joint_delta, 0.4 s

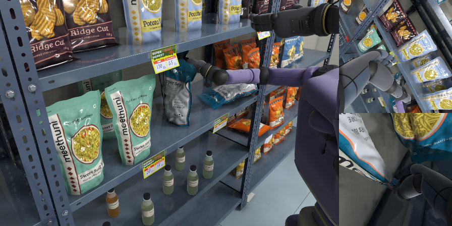R joints 73 56 -59 97 -30 -61 -2, 665 -467 1178, 40 -87 29, 87 46 19, 0, tips 12 40 102, 26 55 107, 7 56 107. L joints 104 26 -24 99 78 -83 123, 473 92 1452, 4 -100 -2, -95 -5 31, 83, tips 17 11 104, 26 -92 107, 7 -92 107. Torso joints 297. Camera 732 795 1547, 0 -89 -46, -100 0 -1

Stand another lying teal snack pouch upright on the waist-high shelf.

R449532499584407428552500t507517492i500482491m500489495
